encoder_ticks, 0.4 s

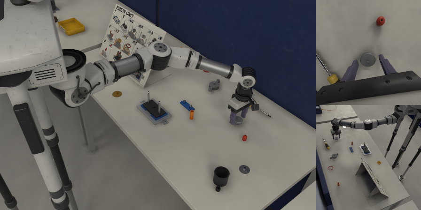R joints -24 88 106 54 82 76 44, 905 -28 29, 0 0 -100, -96 -29 0, 60. Torso joints 672. Base. Camera 244 -856 988, 25 71 -66, 94 -33 0
1776,3054,3251,2665,2981,2917,2545,60,672,0,0,2048

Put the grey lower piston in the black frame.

1778,3046,3254,2662,2984,2910,2546,60,672,0,0,2048
